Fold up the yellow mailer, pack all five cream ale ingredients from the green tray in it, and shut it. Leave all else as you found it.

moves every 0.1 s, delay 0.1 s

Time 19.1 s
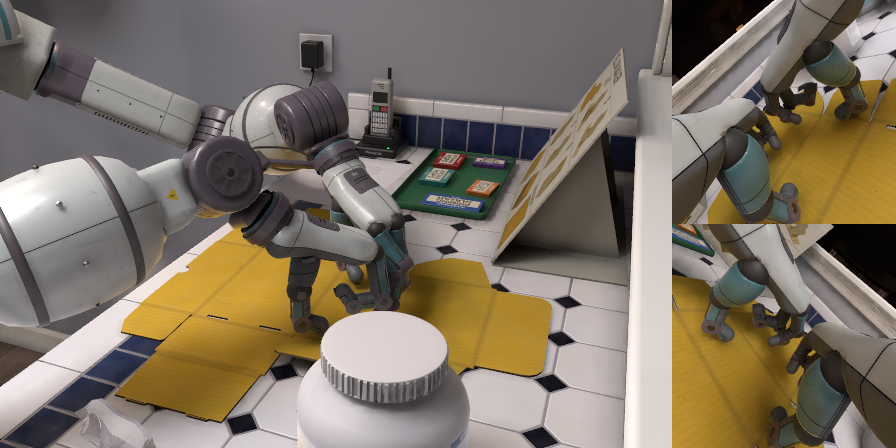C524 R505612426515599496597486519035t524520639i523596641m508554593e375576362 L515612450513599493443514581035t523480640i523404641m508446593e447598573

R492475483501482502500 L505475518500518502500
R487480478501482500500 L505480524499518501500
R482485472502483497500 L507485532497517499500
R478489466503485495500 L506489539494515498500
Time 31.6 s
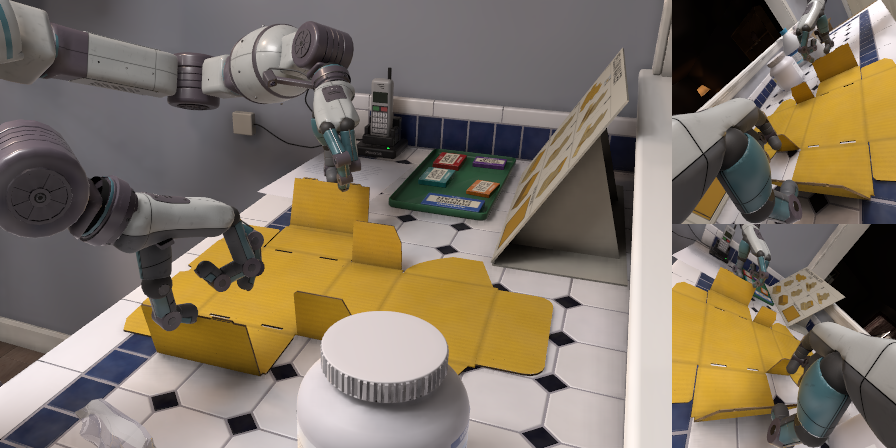C524 R470596413524597510577475559031t524524637i523596641m508554593e339572340 L503597502512596476481525595033t526479639i523404641m508446593e426582623

R507504521t503497503 L493499480t501501501
R507506521t502495503e512503506 L494502480t500501501
R507509520t501494503e511503506 L494506480
R506512518t499493503 L494509481t499500501
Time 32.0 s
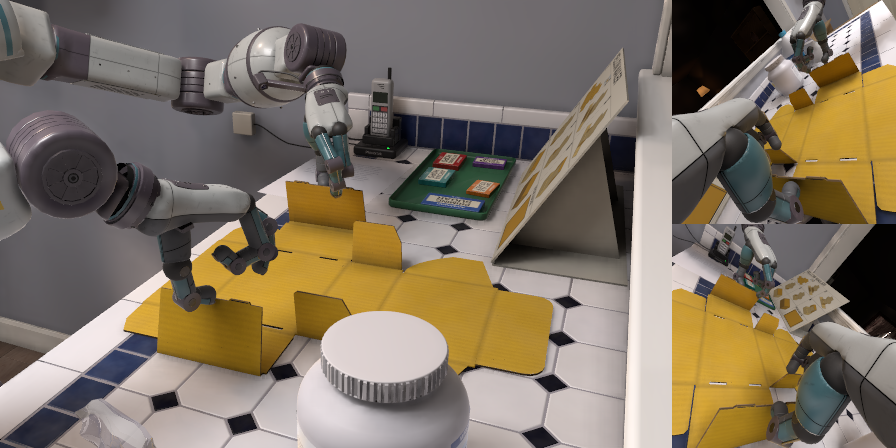C524 R473597421524597510577475559030t525525638i523596641m508554593e345572342 L500598493512596476481526595035t526481640i523404641m508446593e428584619

R506514517t500492502 L494511483t499499501
R505517515t499490502 L495512484t498499500
R504514511 L496512488
R497503495500500500500t499498501 L502504505500500500500
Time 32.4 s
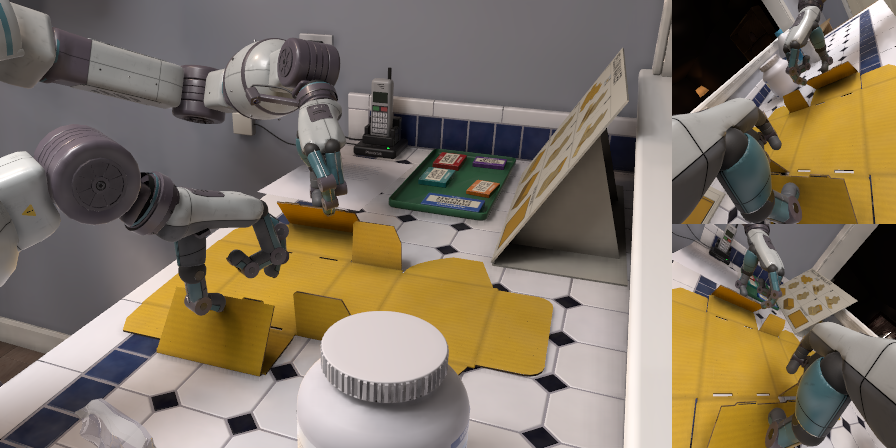C524 R475602427524596510577475559039t524516640i523596641m508554593e349576345 L497602487512596476481526595035t524481640i523404641m508446593e429588615

R490492478500500501500t498500500 L507494523501500501500t499499500
R487488469500501502500t499501500 L510489533502500502500
R487492469500501503500t499502499 L510491533502499502500
R488494470500502503500t500503499e482489489 L510494531502498502500
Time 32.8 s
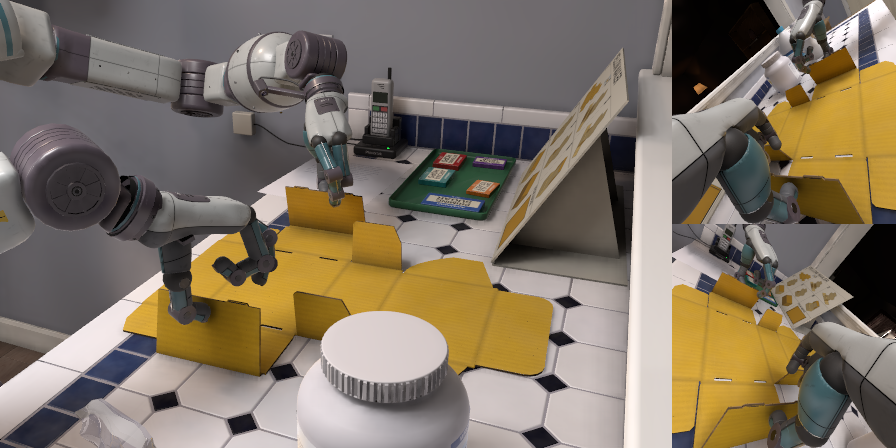C524 R470599415522597509578477558038t523517640i523596641m508554593e342573341 L502599500510597479479523595035t523480640i523404641m508446593e427583621

R487493474500502503500 L507493528502498502500
R482484489501501503500t501502500 L493484521501499503500
R476476505502499502500 L477476512500500503500
R468484521501499499500 L461484505499501500500e482475525
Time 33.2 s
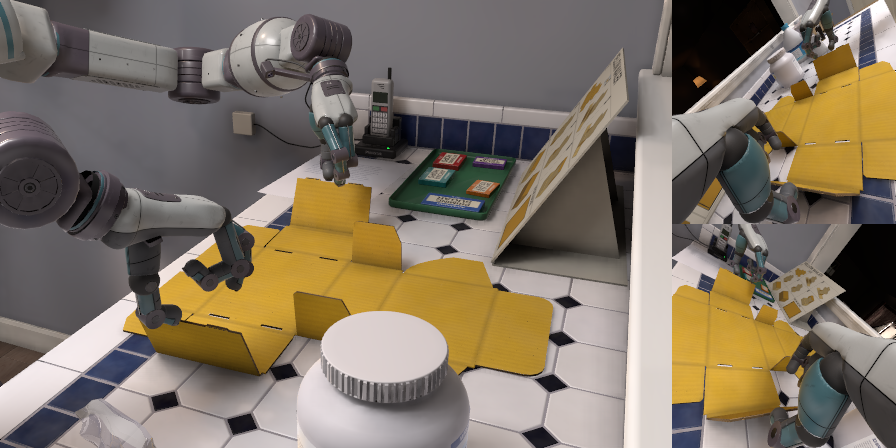C524 R461592412519598511579478557035t523519640i523596641m508554593e335569337 L497592508507598479477522595035t523480640i523404641m508446593e423576628

R463498531500499497500 L453498501498502497500
R465512534499499496500 L452513498498502496500
R472523531499498496500 L458523494498501497500
R485537523e492516502 L473537491
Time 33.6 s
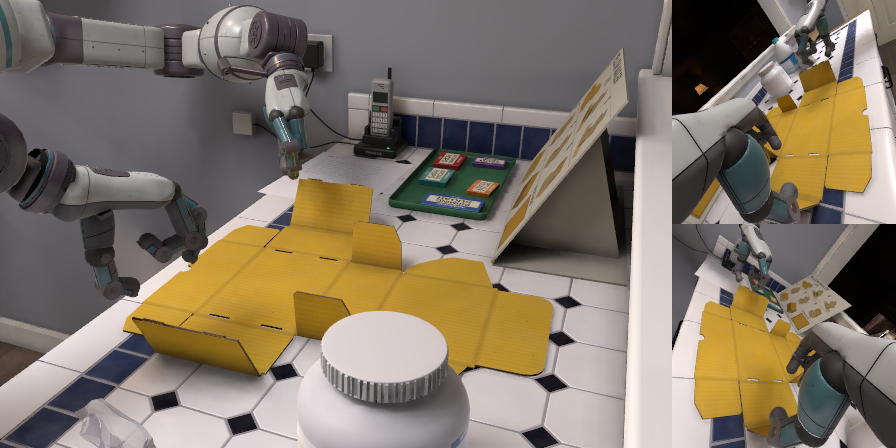C524 R449596425525596510577475558035t523519640i523596641m508554593e327572336 L479596507512597477480525595035t523480640i523404641m508446593e412565640

R497543515e497518504 L488543490499501500500
R503530508e500513504 L497530493
R502512503 L500511497
hold
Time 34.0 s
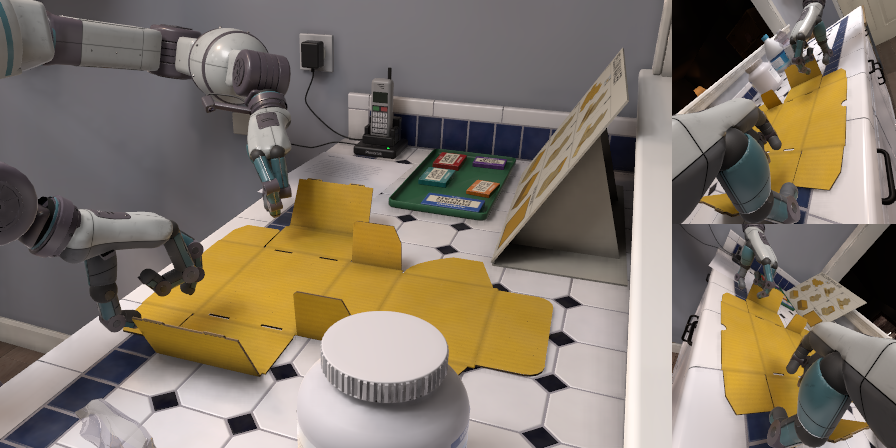C524 R448608429524596510577474559035t523519640i523596641m508554593e327577337 L477608504512596476481526595035t523480640i523404641m508446593e411568640

hold
hold
L501501500
R501501499 L502502500
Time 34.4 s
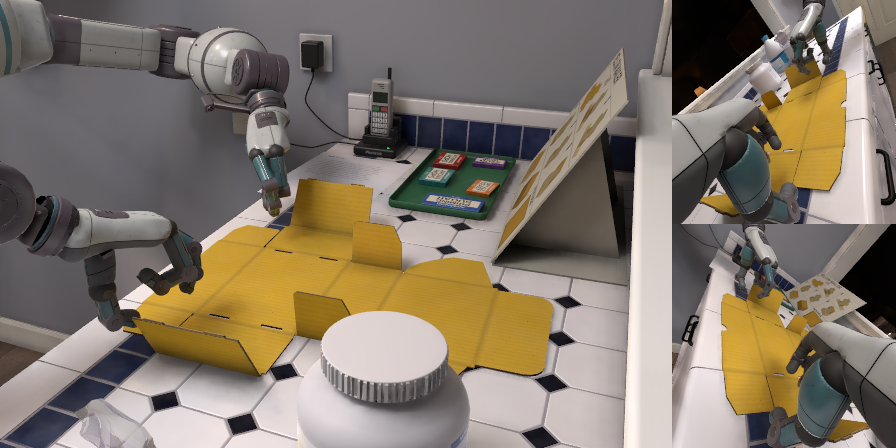C524 R448608429524596510577474559035t523519640i523596641m508554593e327577337 L476608504512596476481526595035t523480640i523404641m508446593e411568640

R502502499 L502502500
L502501499
hold
hold
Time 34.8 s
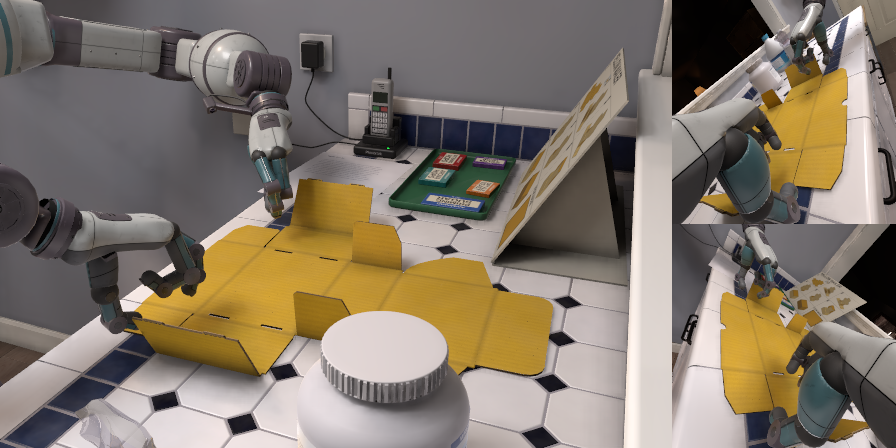C524 R448609428524596510577474559035t523519640i523596641m508554593e327577337 L477609504512596476481526595035t523480640i523404641m508446593e412569639

hold
R501507501 L500508500
R502515502 L500515499
R502519503 L500519498
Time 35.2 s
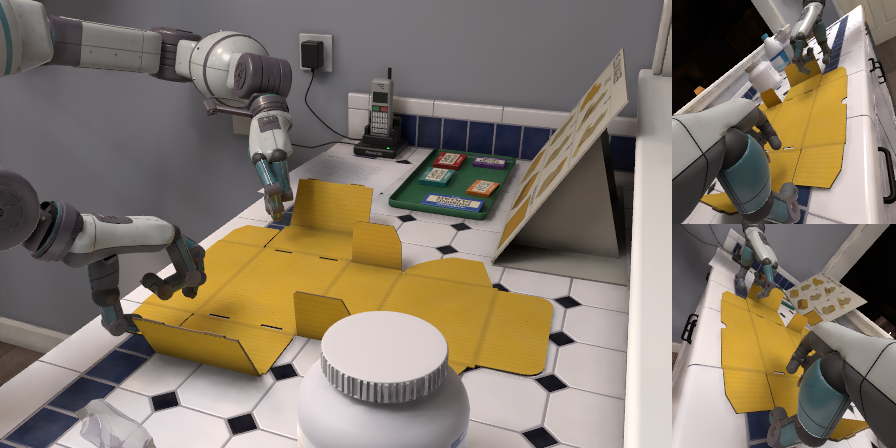C524 R449612429524596510577474559035t523519640i523596641m508554593e327579338 L477612504512596476481525595035t523480640i523404641m508446593e411570639

R502516504 L500517498
R501510505 L499510496
R502504506 L498503494
R503503507 L497503492t501502500
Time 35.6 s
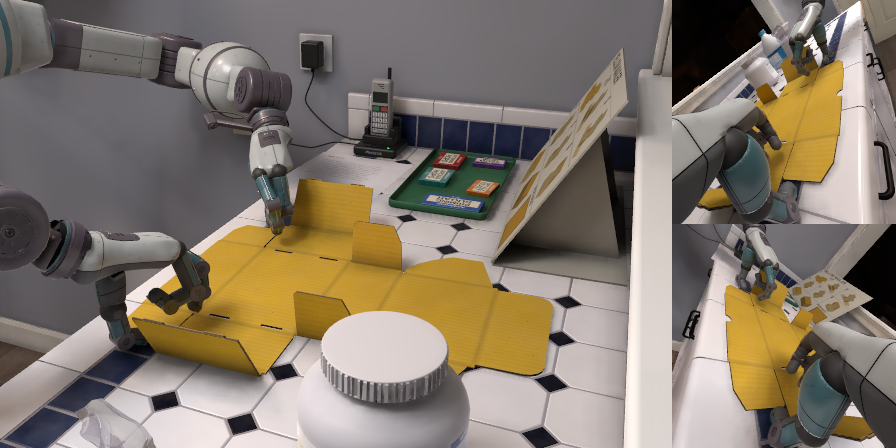C524 R450616431525596510577474559034t522520640i523596641m508554593e328581339 L476616502512597477481525595034t522479639i523404641m508446593e412573638

R503502507500501500500 L498502493
R502499505 L499499495t502502501
R501495504 L499494496
R501489504 L498489496
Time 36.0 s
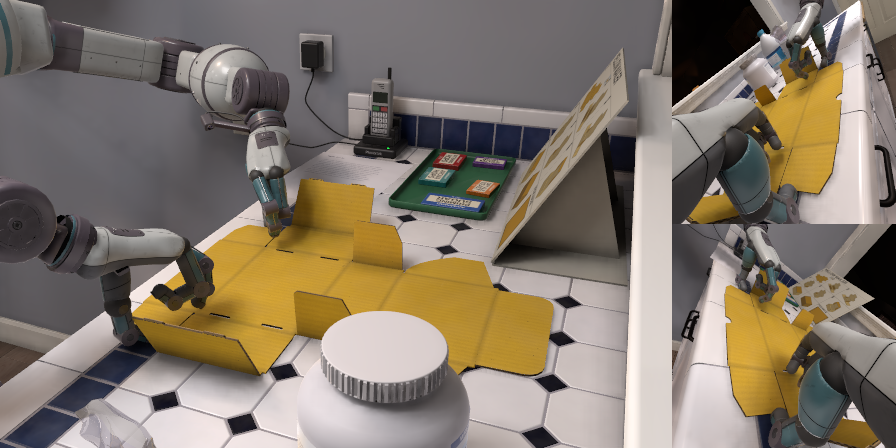C524 R450614432524597509577475559037t521518641i523596641m508554593e330582340 L476614500512597477481525595037t521482641i523404641m508446593e413575637

R501484506 L497484495t503499500
R502482508t503503499 L496482493t504498499
R503482510t504503498e511493501 L496483490t504497499
R504483513t505504498e514493502 L495485488t505496498
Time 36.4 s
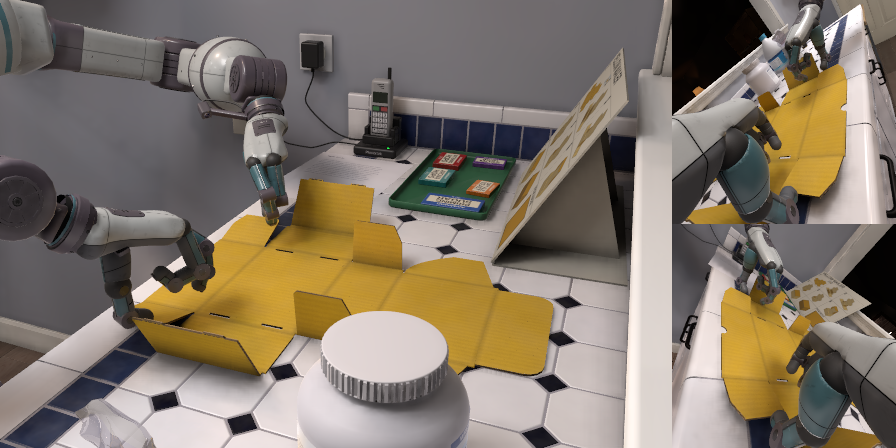C524 R451608434525597509577475559038t520517641i523596641m508554593e333579340 L475608498512597477482525595038t521483641i523404641m508446593e414575636

R505486515 L495486486
R506490517t506504498 L494489483t506496498
R507492518 L494491482
R509496519501501500500t505502499 L494495480499499500500
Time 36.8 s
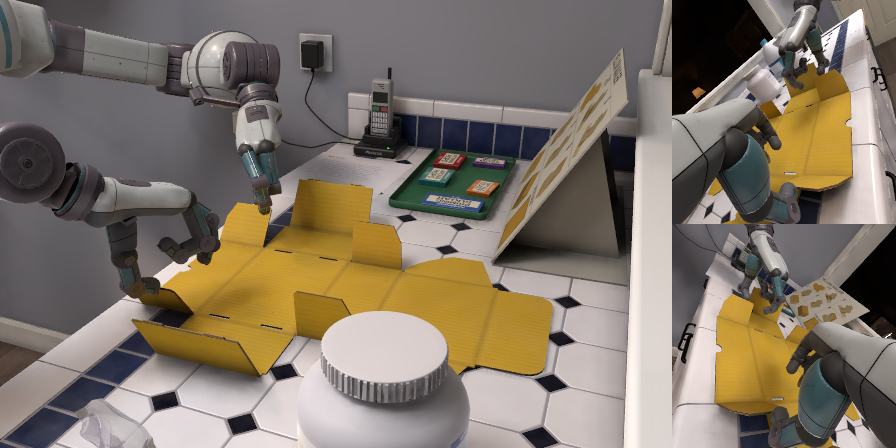C524 R453602440524597509577475559033t523522638i523596641m508554593e340577341 L473602493512597477481525595033t523478638i523404641m508446593e418578631

R509498520500503501500t504500501 L495498480501497500500
R509499518499507502500 L495501480502493501500
R509500518498510502500 L495501481502490501500t500501501
R508505517498514502500t500499501 L495505482503486501500
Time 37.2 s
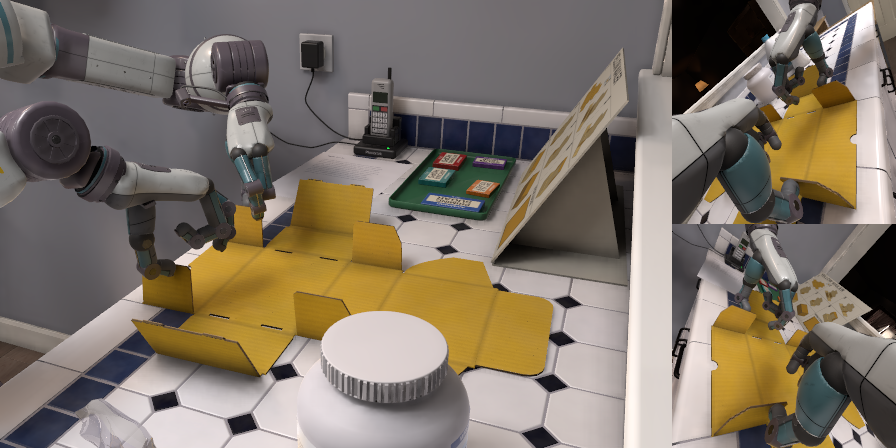C524 R457602448522597506582478552034t526521639i523596641m508554593e349579346 L470602485512597481473522594034t526479639i523404641m508446593e423585624

R508509515498517502500t499499501 L497508483503483501500t499501501
R508512512498518502500t499499501e522511517 L498512486503482501500
R507514509498518502500t498500500e521510517 L499514489503482500500
R505516507499516502500t498500500e516512516 L499516491502484500500t499500500
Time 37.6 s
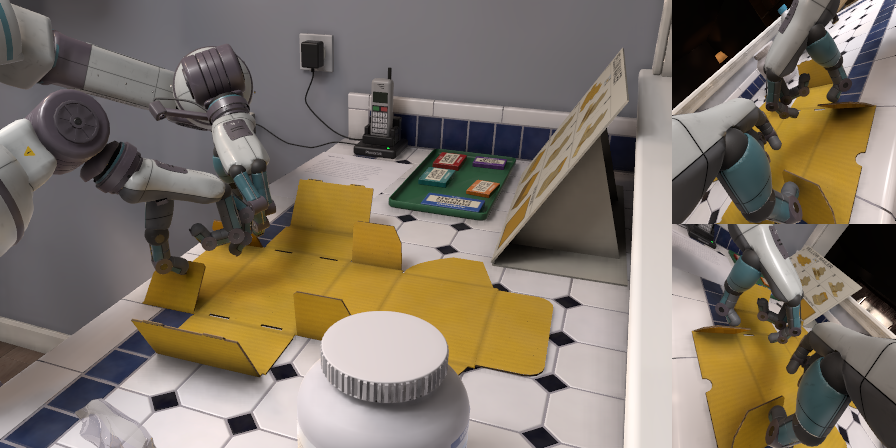C524 R460607453518598499595483528035t524520640i523596641m508554593e359584354 L470607479514598489447517583035t525480640i523404641m508446593e427593614

R503518506499514502500e512513515 L499517493501486500500
R502517504499510501500e507511511 L499517496501491500500t499500500
R501515502499506500500 L499514498501495500500t499500500
R500509501 L500508499
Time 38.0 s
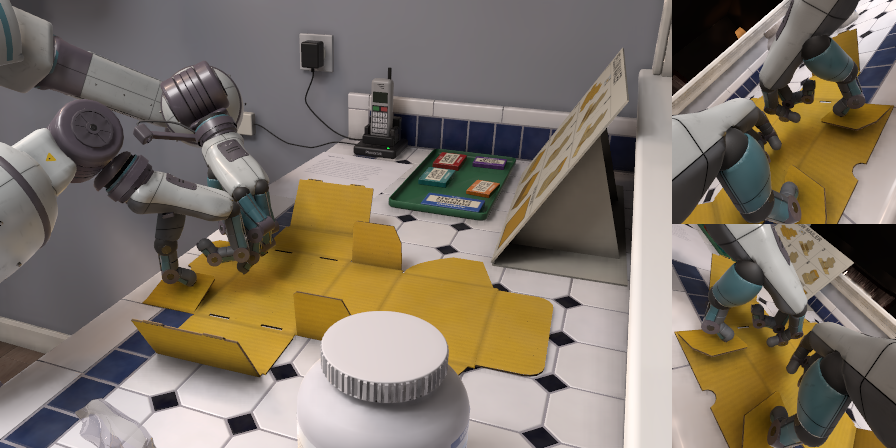C524 R461613454516599496597485516034t523520640i523596641m508554593e362589358 L469613477515599492438516577034t524480640i523404641m508446593e426599610

R500501499500499500500 L500502500
R498490495500492502500 L501491505501507501500
R496480490500486503500t500499500 L503480510502514503500
R493475484501483502500 L505476516501518503500t499501501
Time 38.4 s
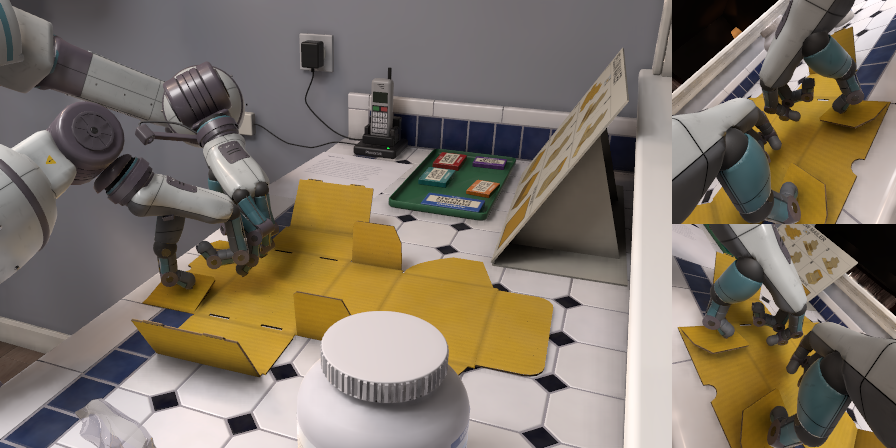C524 R459608452514599498595487529035t523520640i523596641m508554593e361585355 L470609480512599492448513584034t523480640i523404641m508446593e428595612

R490479480501482501500 L505479521500518501500
R486481477501482499500 L507481524498516500500
R484481477500483498500 L510481523498512501500t501500500
R483476486497483499500 L513475508500507504500
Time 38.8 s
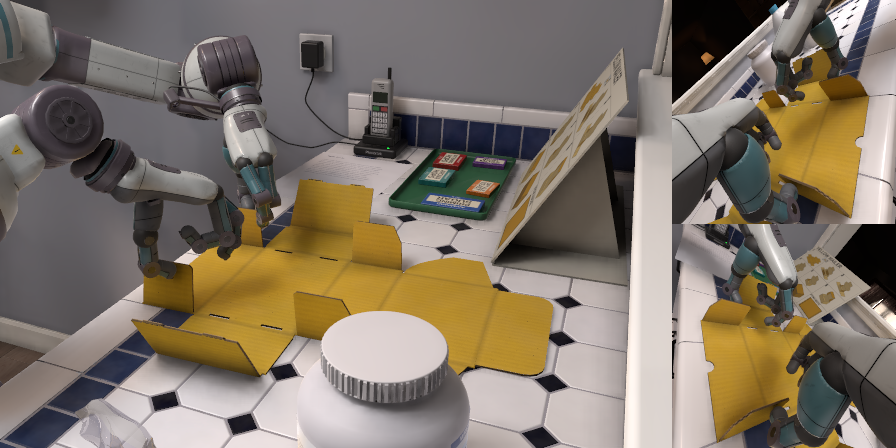C524 R454601444516599501586486549035t523520640i523596641m508554593e350577346 L472602488510599489465514593035t523481640i523404641m508446593e425584622

R483471498493481499500e499471490 L517470488503503507500
R484477504490479498500 L520479466506501507500e542508446
R486487505490478496500 L520493454507500505500
R486492505490477495500 L516511454507500502500
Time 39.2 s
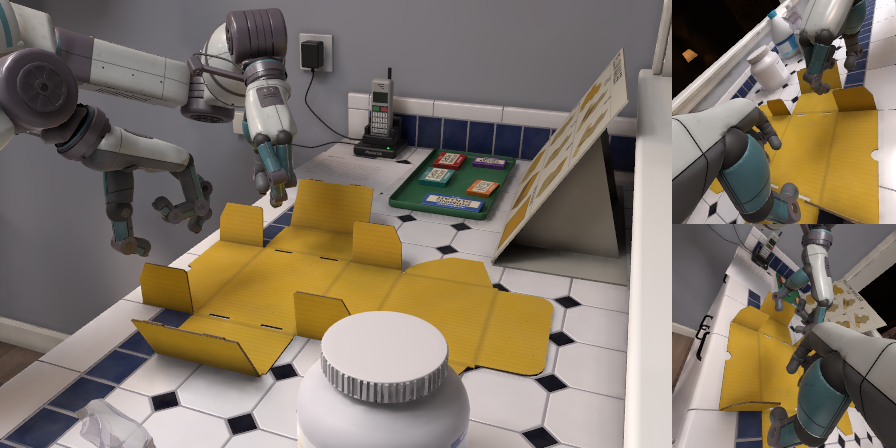C524 R447592444522597492564492576035t523520640i523596641m508554593e349568343 L481594475500600496467503594035t523480640i523404641m508446593e439586603

R485493504490477494500 L512527462505500501500
R485493506490477494500 L509541476
R487495506491479495500 L506546487
R493497504494487497500 L503533495500500499500
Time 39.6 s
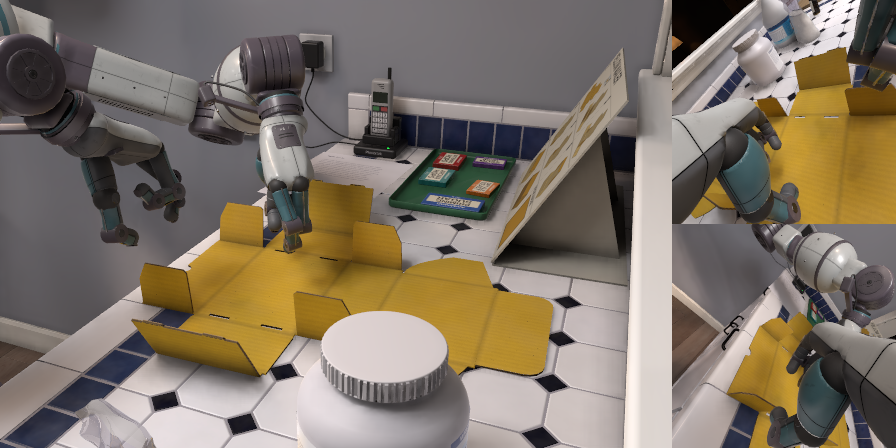C524 R442589446534593487537499593035t523520640i523596641m508554593e349564342 L484610465499600500467499594035t523480640i523404641m508446593e442593591

hold
L500501500
hold
hold
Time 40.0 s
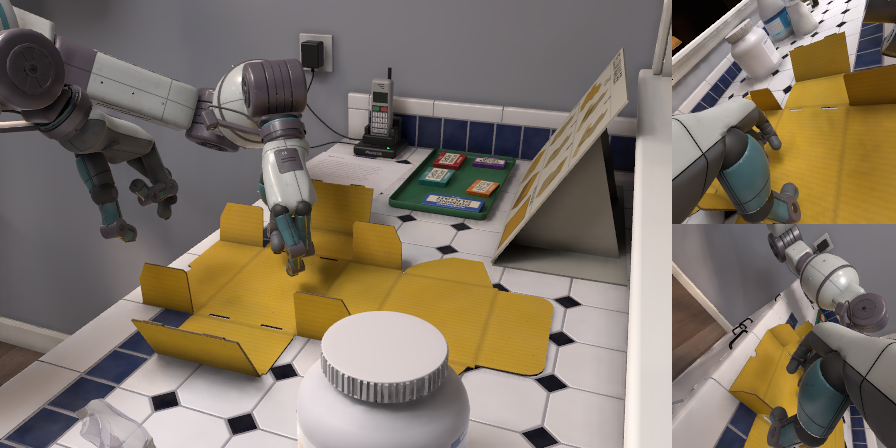C524 R442589446534593487536500593035t523520640i523596641m508554593e349564342 L484611465500600500467500594035t523480640i523404641m508446593e441594591

hold
R500500501
R499500501 L499499501
hold
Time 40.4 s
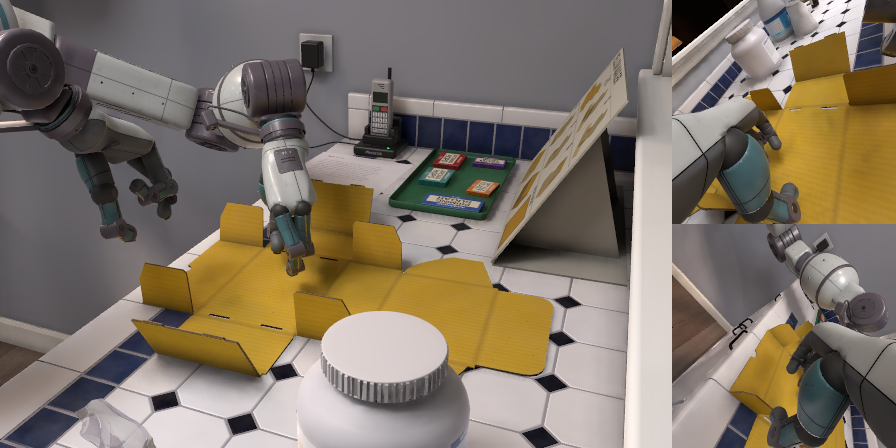C524 R442589446534593487536500593035t523520640i523596641m508554593e350564342 L484611466500600500467500594035t523480640i523404641m508446593e441594591

hold
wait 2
Rt500499501i500501502m500500501
Rt501494506i500509508m500501513
Rt500482512i503521512m498514538
